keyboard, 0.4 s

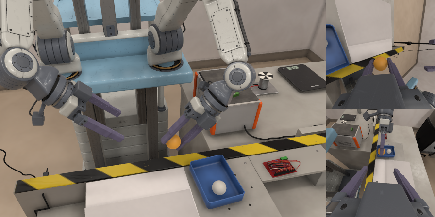R -112 451 497, 69 71 14, 19 0 -98, 80. L 23 540 523, -63 76 -13, -75 -65 -16, 39. Camera 700, 0 63 78, 100 0 0

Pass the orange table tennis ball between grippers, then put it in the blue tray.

L> d34 f4 w3 i2 q1 l10 x2
